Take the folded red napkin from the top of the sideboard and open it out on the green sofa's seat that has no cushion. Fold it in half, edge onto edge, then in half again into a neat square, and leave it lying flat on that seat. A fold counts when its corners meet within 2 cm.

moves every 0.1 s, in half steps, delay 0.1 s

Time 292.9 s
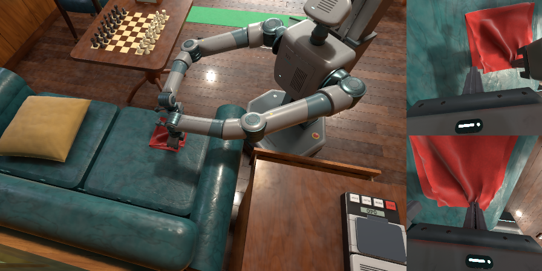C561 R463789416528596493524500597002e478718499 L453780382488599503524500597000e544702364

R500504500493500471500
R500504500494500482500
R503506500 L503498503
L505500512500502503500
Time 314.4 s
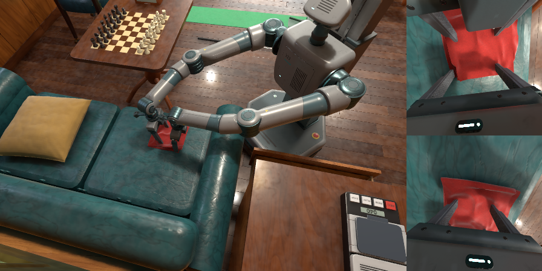C561 R433791409513599497524500597099e481714474 L456791399492600504524498597126e542708374

hold
hold
L504502498
hold
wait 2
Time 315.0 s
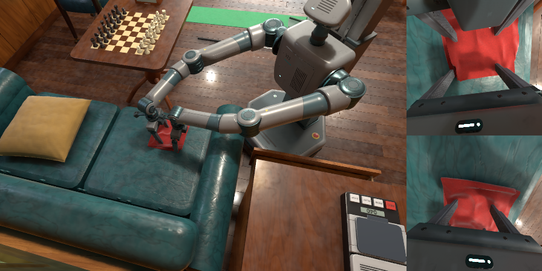C561 R433791409513599497524500597099e481714474 L456791399491600503524499597126e542708374

R499498502
R495498503
R489498504502500501500
R483500504500500503500
R483500504
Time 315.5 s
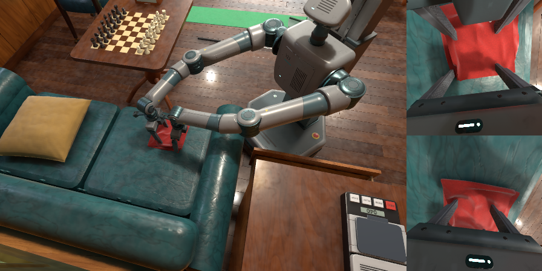C561 R431791410513599497524500597099e481714473 L456791399491600503524499597126e542707374

R486500504500500503500
hold
R496498502
hold
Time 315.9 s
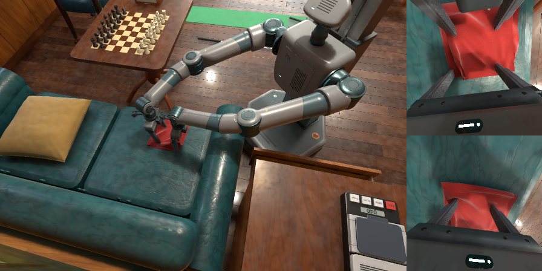C561 R429791410512599497524500597099e482714472 L456791399491600503524499597126e542708374

hold
hold
R506500499
R510500498
R515498497500500500500
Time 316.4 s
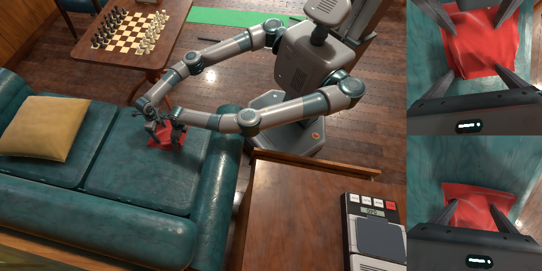C561 R429791410512599497524500597099e482714472 L456791399491600503524499597126e542707374

R522498495500500497500
R522498495
R519498495
R514500499
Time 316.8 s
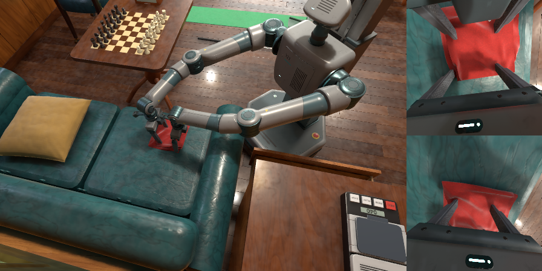C561 R432791410513599497524500597099e481714474 L456791399491600503524499597126e542707374

hold
hold
hold
R503498500
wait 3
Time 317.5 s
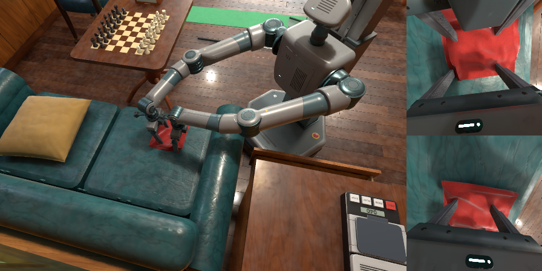C561 R433791410513599497524500597099e481714474 L456791399491600503524499597126e542707374

R500500500
R496500502
R495500503
R495498503
R496494502
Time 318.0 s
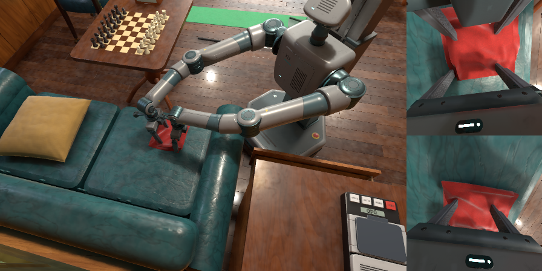C561 R432791410513599497524500597099e481714473 L456791399491600503524499597126e542707374

R499488502
R499474502500500503500
R499460502
R497454500501500506500
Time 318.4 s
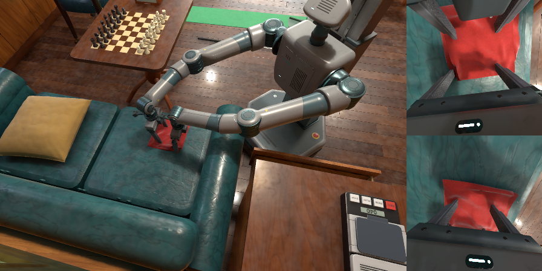C561 R431788410512599497524500597099e481712474 L456791399491600503524499597126e542707374

R499456502501500506500
R499470502
R502482501
hold
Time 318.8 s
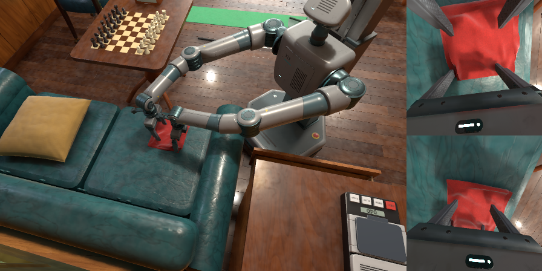C561 R431783410510599497524500597099e480710476 L456791399491600503524499597126e542707374

hold
hold
hold
R487498500502500504510
R469500500504500508525
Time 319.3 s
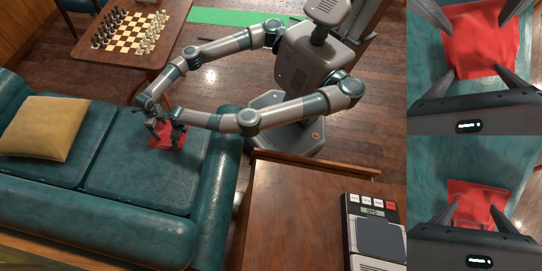C561 R430783410510599497524500597107e480709476 L456791399491600503524499597126e542707374

R445504501504500514500
R429508501504500517504
R435516503503500515500
R453524503503500513500
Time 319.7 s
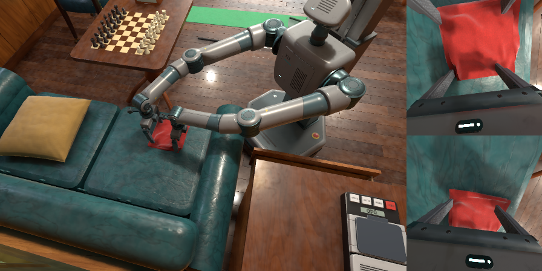C561 R421784410503600499524500597128e483709467 L456791399491600503524499597126e542707374

R473530504
R489532504
R496526502
R502522501
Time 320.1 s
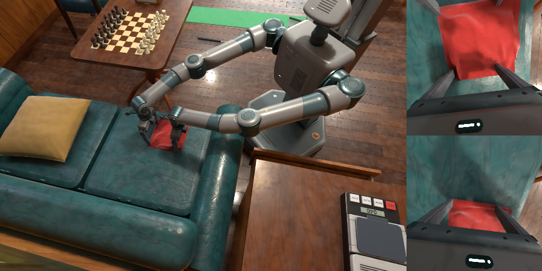C561 R417789411500600500524500597128e485711461 L456791399491600503524499597126e542707374

R502516501
R504512501
R504512501
hold
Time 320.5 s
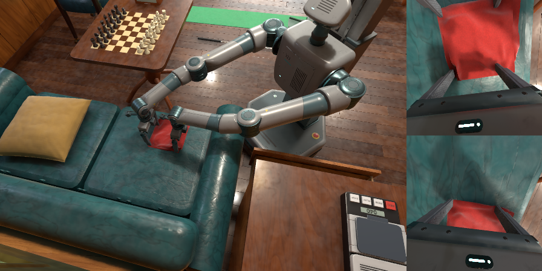C561 R416791410499600500524500597128e486712459 L456791399491600503524499597126e542707374

R506498502
R506492502500500500497
R506478505
R508466512500500500490
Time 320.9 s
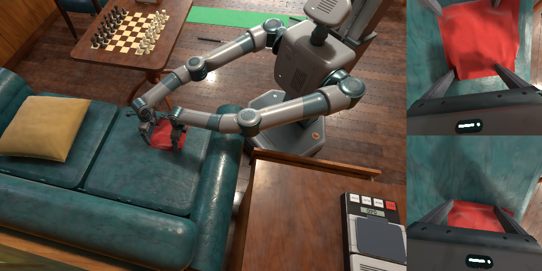C561 R416791411500600500524500597125e485712460 L456791399491600503524499597126e542707374

R514460530500500500490
R519466546500500500490
R523478557500500500485
R522486555
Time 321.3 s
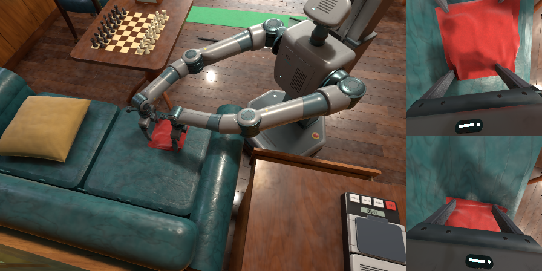C561 R418786416499600500524500597100e480709475 L456791399491600503524499597126e542707374

R517492540
hold
hold
hold
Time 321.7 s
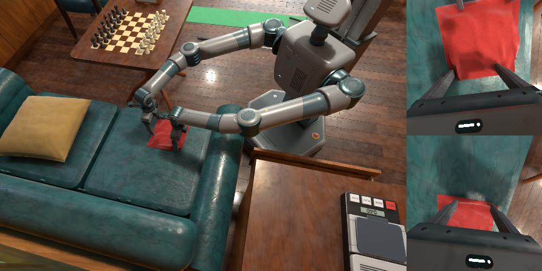C561 R420785421499600500524500597100e478709483 L456791399491600503524499597126e542707374

R502498501
hold
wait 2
R500504500
R500512500
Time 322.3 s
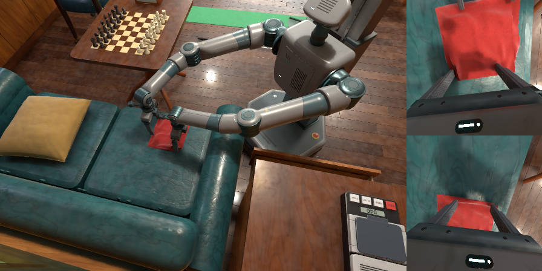C561 R420785421500600500524500597100e478709483 L456791399491600503524499597126e542707374

R500520500
R500524500
R499524502
R499524502
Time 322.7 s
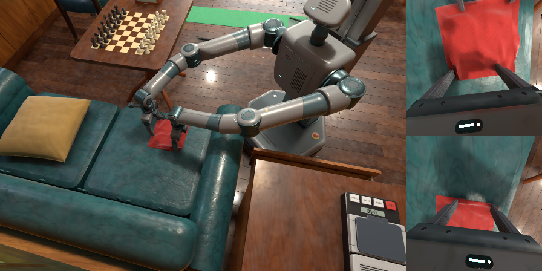C561 R420789421500600500524500597100e479711482 L456791399491600503524499597126e542707374

R500518500
R500514500
L503500500
R502504501 L503496500
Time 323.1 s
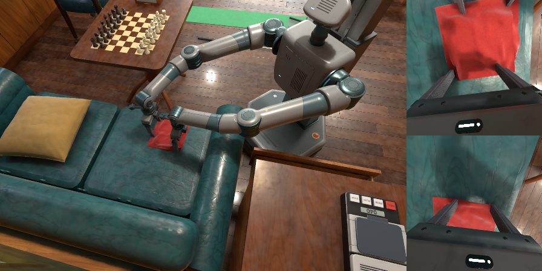C561 R419791421500600500524500597100e479713481 L456791399491600503524499597126e542708374

L503490500
L504482501
L506470502
L509464505
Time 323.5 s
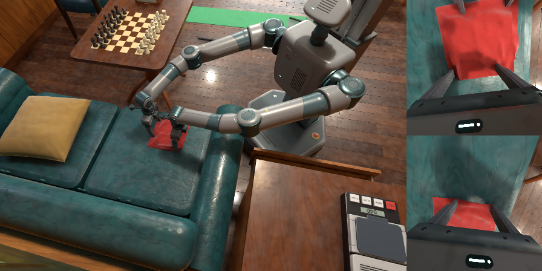C561 R419792421500600500524500597100e479713481 L456790400491600503524499597126e542706373

L520466514
L529472521
L534482525
L531490523
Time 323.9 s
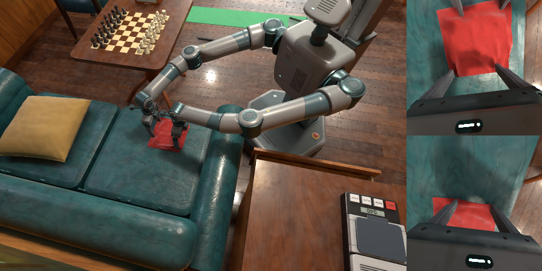C561 R419792421500600500524500597100e479713481 L459785402491600503524499597126e543703368

L522494518
hold
hold
hold
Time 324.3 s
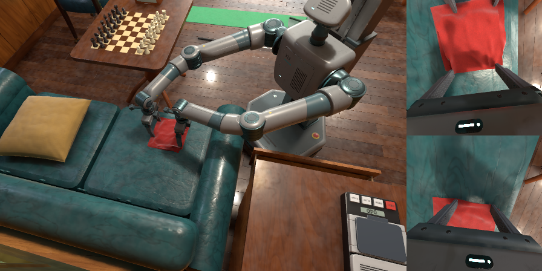C561 R419792421500600500524500597100e479713481 L462784404491600503524499597126e544702366

L503498500
hold
L502502504498500499497
L500508510
L496518517497500497495
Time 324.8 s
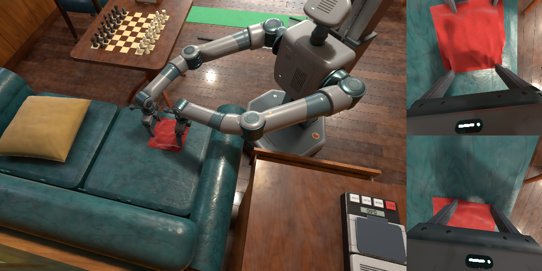C561 R419792421500600500524500597100e479713481 L462784405492600503524499597123e543702367

L495528522
L495530519497500497500
L497528513
L499520504
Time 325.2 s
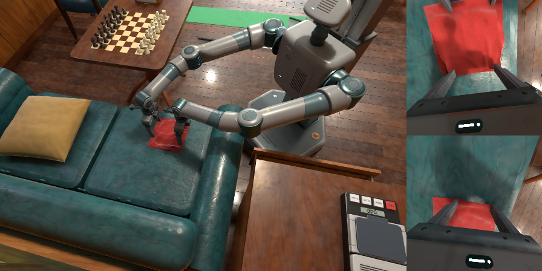C561 R419792421500600500524500597100e479713481 L461789408493600502524500597118e542706373

L500514503e501508511
Le498504509
L503504500
hold
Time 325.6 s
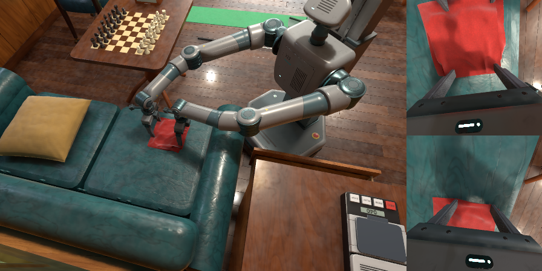C561 R419792421500600500524500597100e479713481 L461791408493600501524500597118e542706374

hold
hold
L501500498
L503500497500502500504
L502500494500504500500
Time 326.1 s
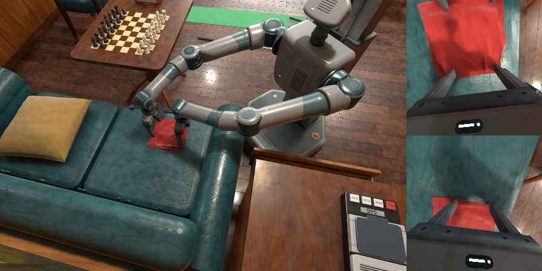C561 R419792421500600500524500597100e479713481 L461791408493600502524500597119e542706374

L504500493499508502503
L503500490499508502500
L503500490499510502500
L503500490500508500500
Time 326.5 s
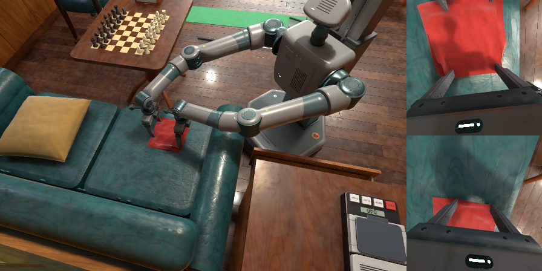C561 R419792421500600500524500597100e479713481 L461791407493600502527500596124e542706372

L504500493
L502500494500504500500
hold
hold
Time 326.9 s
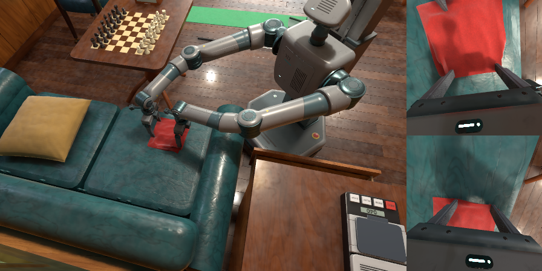C561 R419792421500600500524500597100e479713481 L461791406493600502530500595124e542706372

hold
L501498498
L501496498501500498500
L501494498504498498500
L500494500505496497500
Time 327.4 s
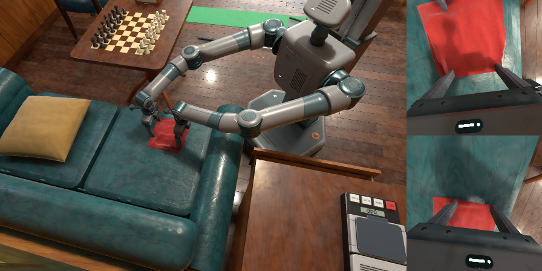C561 R419792421500600500524500597100e479713481 L461791406494600503530499595124e542707372

L500492500508496496500
L500492500508496496500
L500490497508496496500
L500492497
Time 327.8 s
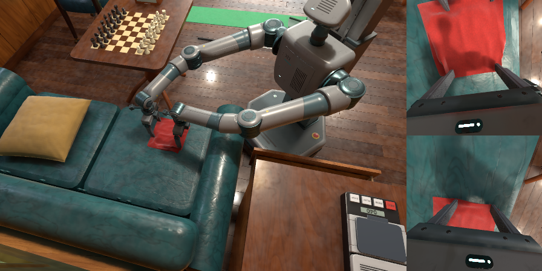C561 R419792421500600500524500597100e479713481 L461790406496600508528494596124e542707372

L499494492504498498500
L499496489
L499498486
L499498486
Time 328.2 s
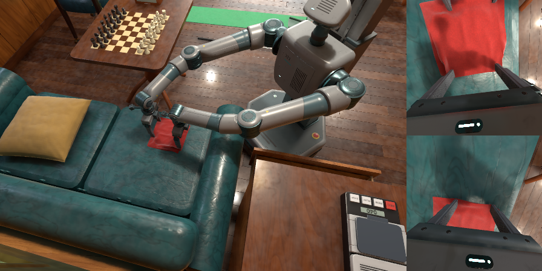C561 R419792421500600500524500597100e479713481 L460789404497600509527492596124e542707372

L499498486
L500498487
L500500487
L502502488
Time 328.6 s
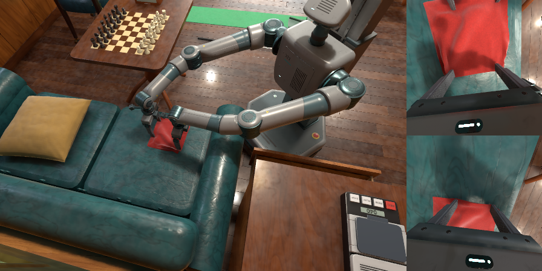C561 R419792421500600500524500597100e479713481 L460789402497600509527492596124e543708372

L500502490
L500502490
L499502492
hold
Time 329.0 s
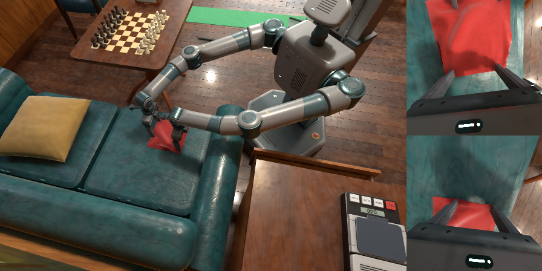C561 R419792421500600500524500597100e479713481 L459790401496600509527492596124e543708372

L501502496
hold
hold
hold
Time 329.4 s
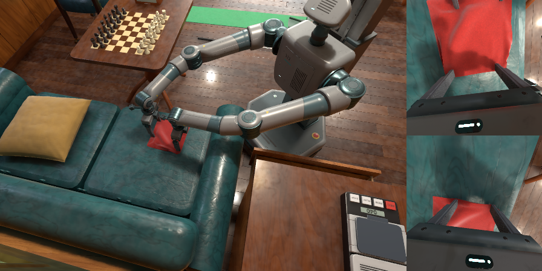C561 R419792421500600500524500597100e479713481 L459790400496600508527493596124e543708372

hold
L503498500
L503494500
L503490500497500500500
L502484501494500501500
L501482506486500504500
L500484513479500506500
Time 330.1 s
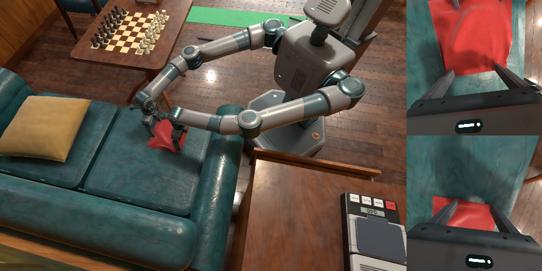C561 R419792421500600500524500597100e479713481 L459788401495600504527497596124e542707372

L500488516478500505500
L500492516482500503500
L501494511
L502498504494500501500
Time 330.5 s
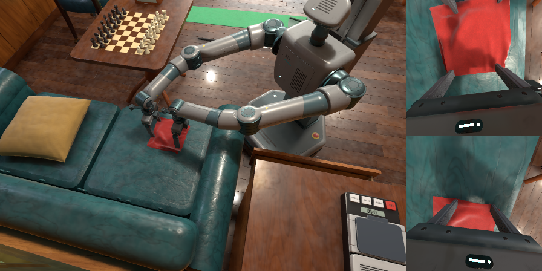C561 R419792421500600500524500597100e479713481 L459787403494600495527507596124e541704376

hold
L502498501499500502500
hold
hold
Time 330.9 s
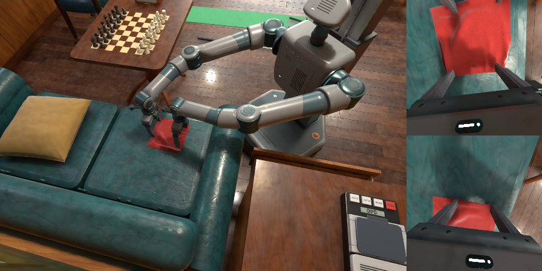C561 R419792421500600500524500597100e479713481 L459787403493600494527507596124e541704376

hold
L503502500
L504506501e501500506
L504512501
L504512501
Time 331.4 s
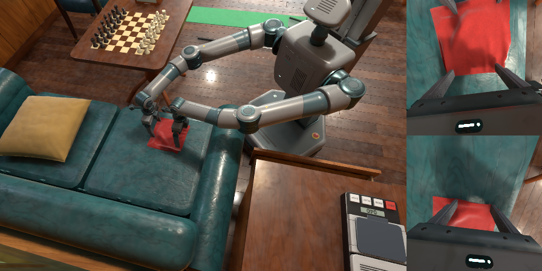C561 R419792421500600500524500597100e479712481 L459788403493600494527508596124e541704376

L504512501
hold
hold
L503500503
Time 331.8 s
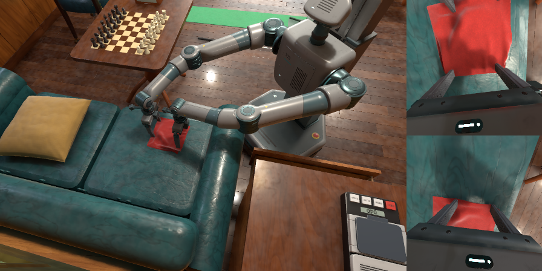C561 R419792421500600500524500597100e479712481 L459790403493600494527507596124e541704376

L505500504
L508500506
L509498508
L509498508
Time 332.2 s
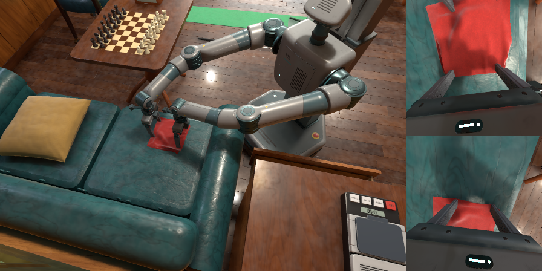C561 R419792421500600500524500597100e479712481 L460790404493600494527507596124e541704376

L506498508
hold
L505498504
hold
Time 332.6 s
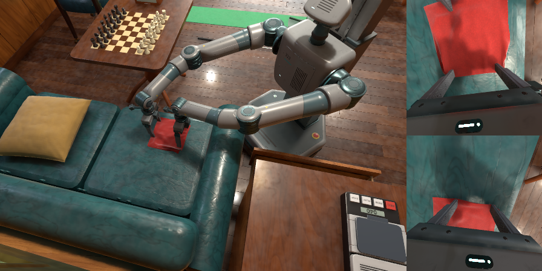C561 R419792421500600500524500597100e479712481 L460790405493600494527507596124e541704375

hold
hold
hold
L501494498
L501490498500500500488
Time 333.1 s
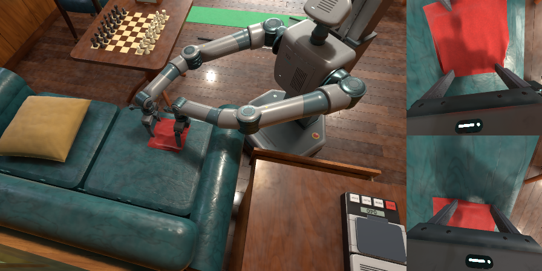C561 R419792421500600500524500597100e479712481 L461790405493600494527507596124e541704375

L501486493503500500500
L500486484504498498460
L499490470507496498460
L496496458510494498469
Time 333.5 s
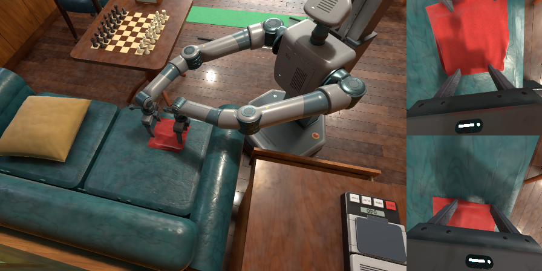C561 R419792421500600500524500597100e479712481 L460788403494600496526505596058e542703374

L496504455510494498500
L496512461508496499500
L499516476
L500516487
